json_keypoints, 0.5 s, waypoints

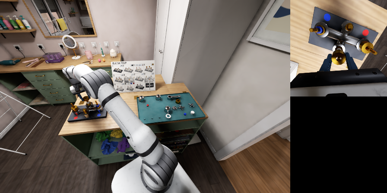R 709 218 126, -1 0 -100, -5 100 0, 39. Base. Head -31 43. Camera -5 107 657, 63 -38 -68, -51 -86 0
{"arm": {"points": [710.3, 218.0, 246.3, 710.6, 188.0, 126.4, 707.5, 247.2, 126.3]}, "base": [0.0, 0.0, 0.000], "head": [-0.539, 0.745]}

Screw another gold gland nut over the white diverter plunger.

{"arm": {"points": [709.9, 218.0, 208.3, 710.3, 192.7, 88.3, 707.7, 242.9, 88.3]}, "base": [-0.1, 0.0, 0.000], "head": [-0.537, 0.745]}
